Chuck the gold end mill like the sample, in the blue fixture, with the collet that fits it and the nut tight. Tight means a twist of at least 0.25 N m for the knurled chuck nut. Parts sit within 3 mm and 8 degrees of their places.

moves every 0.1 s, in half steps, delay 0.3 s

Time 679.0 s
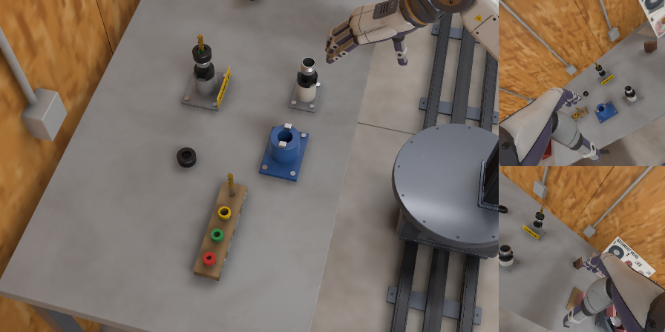C559 R556725526500600500403500526096t515488623i521606624m504606625r487607622l472604602e598675602 L549711429500600500597500474096t515512623i521394624m504394625r487393622l472396602e629696373

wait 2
Li501500500r500511501l500502501
Li502500500m501500500r500542494l502524507
Lm502500500r502564467l506554496
Li502500500r503552448l507562468
Lr502523454l504539454
Lr501504475l502512462
hold
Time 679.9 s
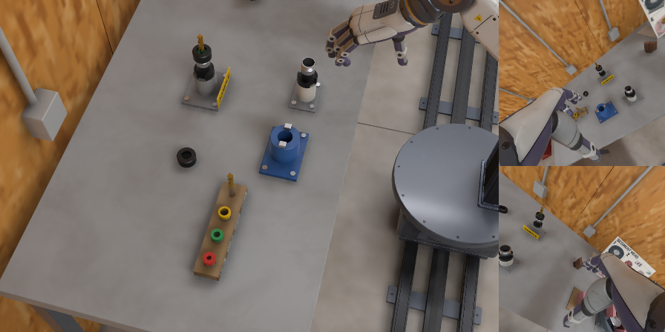C559 R556725526500600500403500526096t515488623i521606624m504606625r487607622l472604602e598675602 L549711429500600500597500474096t515512623i523395624m505394625r488436615l474422609e629696373

Lr500500498
L497506507500498500500r500500498l500500498
L493514517500496500500
L483532536500492500500
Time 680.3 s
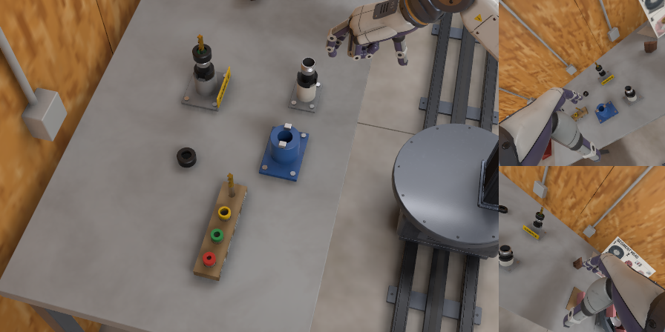C559 R556725526500600500403500526096t515488623i521606624m504606625r487607622l472604602e598675602 L549711429500600500597500474096t515512623i524395624m506394625r490460568l478461563e629696373

L474552558500486500500t500499500i500502501m500501500
L467568575500482500500t500496501i500505501m500502500
L463574578500480500500t500484504i499511503m500508501r500499498l501500498e348626532
L461574577500480500500t500492501i500505500m500505500r500499500l501500500e354632550
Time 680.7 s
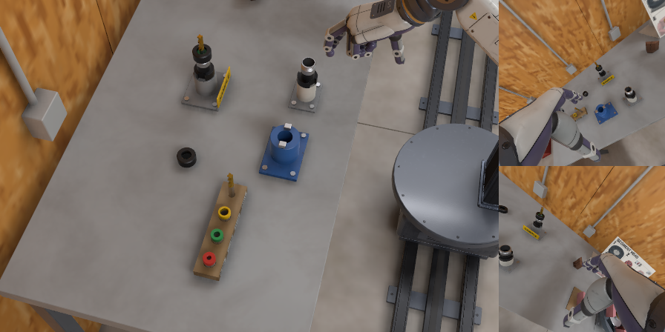C559 R557725526500600500403500526096t515488623i521606624m504606625r487607622l472604602e598675602 L547713432500600500597500477096t515512623i524395624m506394625r490460566l478461560e626697373

L462574580500480500500t500496500i500503500m500505500r500500501e371610565
L465578583498480499500t500497499i500503499m500500499r500500501l500500501
L467582584498480499500t500489501i500505501m500508500r500500499l500500499
L466584581500480500500t500499500i500501500m500503500r499500500l500500499
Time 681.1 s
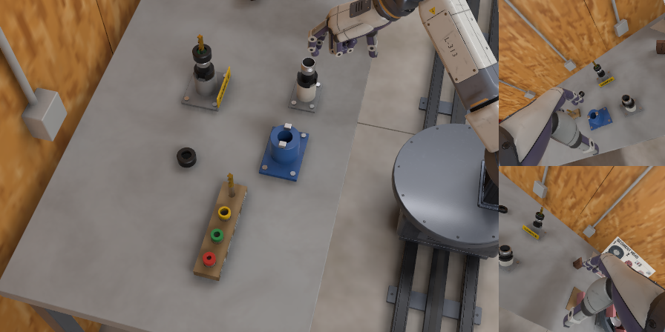C559 R556725526500600500403500526096t515488623i521606624m504606625r487607622l472604602e598675602 L541727446500600500599500489085t515501626i523403627m506400626r490459565l479461559e602716378

L466588577500480500500t500498499i500508499m500512500r500500501l501500500
L470586568499480502500t500496499m500510500r500500501l500500501
L477578555499482502500t500495500i500504500m500501500
L484566539499486502500t500486499i500504500m500506499r500500498l500500499
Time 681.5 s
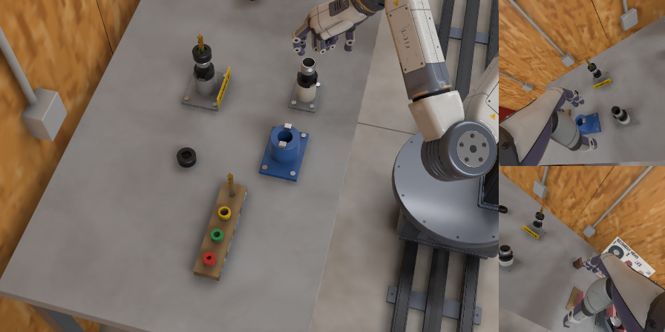C559 R556725526500600500403500526096t515488623i521606624m504606625r487607622l472604602e598675602 L534742461500600500600500502074t515495626i524407626m506405625r490460565l479461559e583732392

L491552522500490500500t500499500i500502500m500503500r500500499l501500500
L495536511500494500500t501490499i500507499m500508499l500500499
Lt500504500i500501500m500501500r500500501l500500501
Li500499500
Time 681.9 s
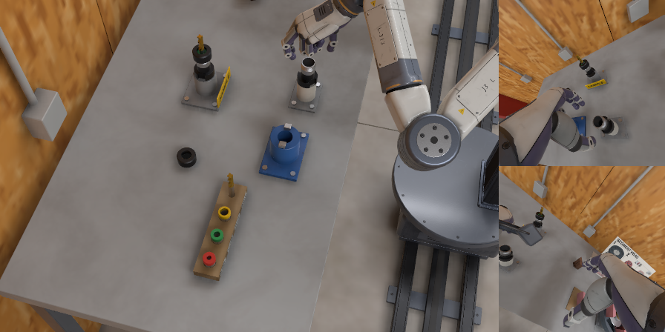C559 R556725526500600500403500526096t515488623i521606624m504606625r487607622l472604602e598675602 L529757473500600500599500514064t515491625i523413626m506411625r490460566l479461560e576742403

hold
hold
L500512500
L500526500
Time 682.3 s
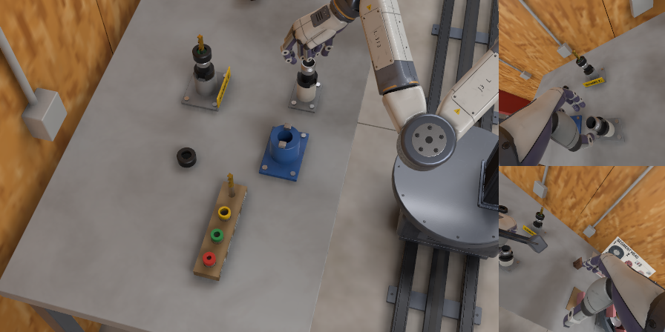C559 R556725526500600500403500526096t515488623i521606624m504606625r487607622l472604602e598675602 L529762474500600500599500517057t515488624i523417625m506417625r490460566l479461560e576745404

L500544500
L500554500
L500562500
L500560500
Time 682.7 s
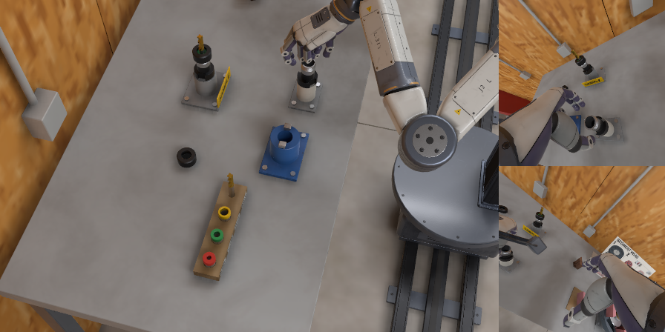C559 R556725526500600500403500526096t515488623i521606624m504606625r487607622l472604602e598675602 L529764474500600500599500517060t515491624i523415625m506416625r490460566l479461560e577745404

L500552500
L500540500
L500524500
hold
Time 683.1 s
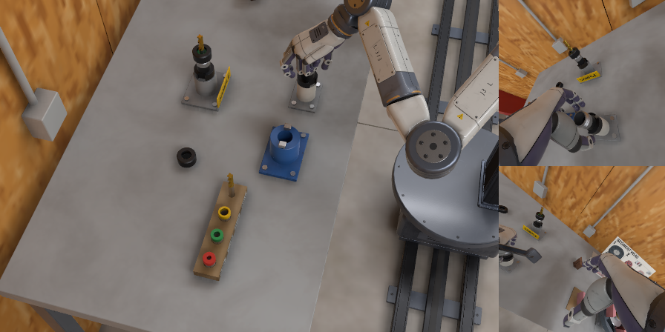C559 R556725526500600500403500526096t515488623i521606624m504606625r487607622l472604602e598675602 L529774474500600500599500517060t515491624i523415625m506416625r490460566l479461560e581749402

hold
Lt500495500i500505500m500505500
hold
Lt500495500i500505500
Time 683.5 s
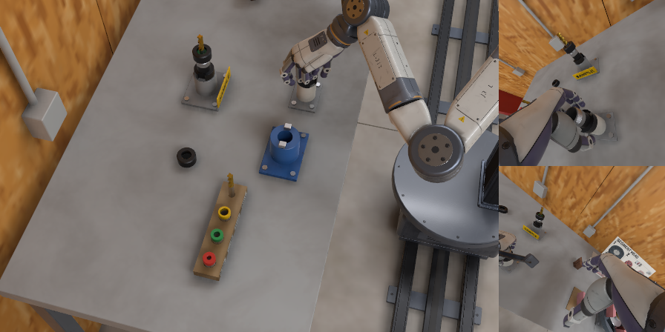C559 R556725526500600500403500526096t515488623i521606624m504606625r487607622l472604602e598675602 L528780474500600500599500517060t515491624i523415625m506416625r490460566l479461560e582751402

L500502500t500496500i500505500m501504500
Lt500496500i500505500m501504500
Lt500496500i500505500m500504500
Lt500496500i500505500m500504500
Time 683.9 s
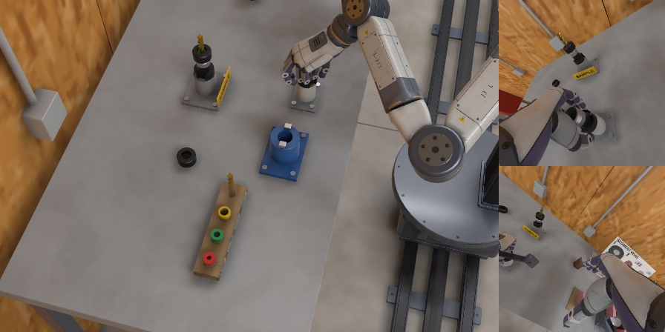C559 R556725526500600500403500526096t515488623i521606624m504606625r487607622l472604602e598675602 L529780474500600500599500517051t515486624i523420625m506421625r490460566l479461560e582751402

Lt500501500i500505500m500504500
L500498500i500499500m500504500
Lt500494499i500502499m500501499l500500499
L502494501t501482497i499507498m500506498r500500497l500500498e496492498
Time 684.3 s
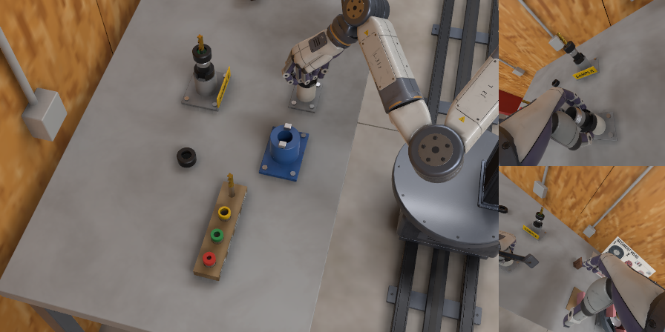C559 R556725526500600500403500526096t515488623i521606624m504606625r487607622l472604602e598675602 L529780474500600500599500517042t515483625i523426625m506426625r490460566l479461560e582751402

L502486501t502472493i499513497m499511496l501500497
L500476500500502500500t502472493i499515497m499513496r500500497
L500460500500514500500t502472493i499516497m499515496r500500497l501499497
L500448500500530500500i498516497r500500497
L500430500500540500500t502472492r500500497l501500498
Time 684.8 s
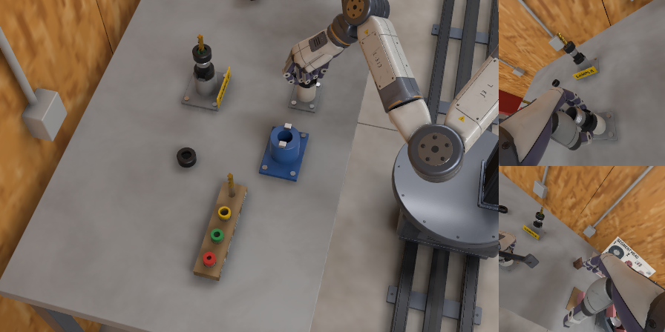C559 R556725526500600500403500526096t515488623i521606624m504606625r487607622l472604602e598675602 L529780474500600500599500517039t515481624i524426625m506427625r490460564l478461558e582750402

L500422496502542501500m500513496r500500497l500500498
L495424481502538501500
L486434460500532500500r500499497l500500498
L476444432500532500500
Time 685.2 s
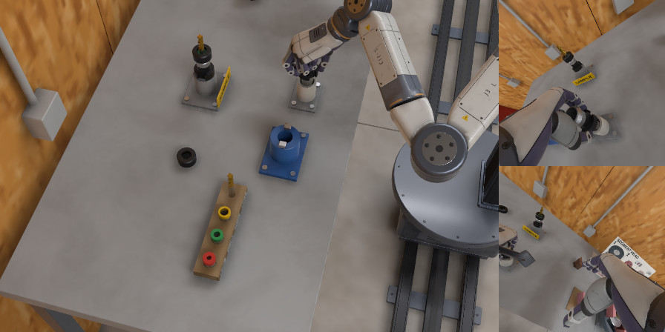C559 R556725526500600500403500526096t515488623i521606624m504606625r487607622l472604602e598675602 L529771474500600500600500501038t515481624i524427625m505428625r490460561l479460555e582745399

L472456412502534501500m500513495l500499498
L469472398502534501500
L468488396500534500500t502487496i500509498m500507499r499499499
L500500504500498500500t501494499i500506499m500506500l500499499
